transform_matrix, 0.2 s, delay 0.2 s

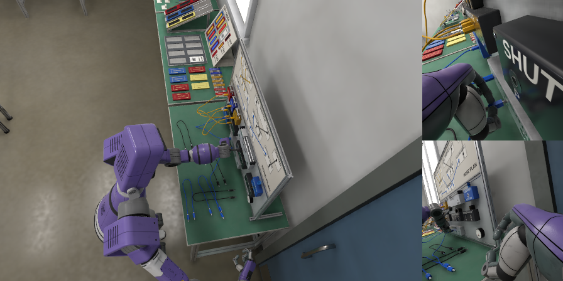R 475 -264 120, -10 86 -50, 80 37 47, 12, tips 18 28 106, 18 66 108, 6 43 74, -10 40 66. L 571 365 54, 32 2 -95, -4 -100 -3, 0, tips 18 -35 107, 19 -55 108, 7 -45 63, -10 -43 56. Base. Camera 167 -446 1576, 17 50 -85, 98 -19 8
right matrix: -0.587 0.803 -0.103 0.475 0.354 0.369 0.859 -0.264 0.728 0.468 -0.501 0.120; gripper: 0.012; thumb: 0.018 0.028 0.106; index: 0.018 0.066 0.108; middle: 0.006 0.043 0.074; ring: -0.010 0.040 0.066
left matrix: 0.945 -0.037 0.325 0.571 -0.045 -0.999 0.016 0.365 0.324 -0.030 -0.946 0.054; gripper: 0.000; thumb: 0.018 -0.035 0.107; index: 0.019 -0.055 0.108; middle: 0.007 -0.045 0.063; ring: -0.010 -0.043 0.056
base: 0.000 0.000 0.000

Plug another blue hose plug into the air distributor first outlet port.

right middle: 0.006 0.043 0.073
left matrix: 0.943 -0.038 0.332 0.578 -0.047 -0.999 0.020 0.364 0.330 -0.035 -0.943 0.055; thumb: 0.022 -0.059 0.091; index: 0.025 -0.033 0.090; middle: 0.007 -0.045 0.064
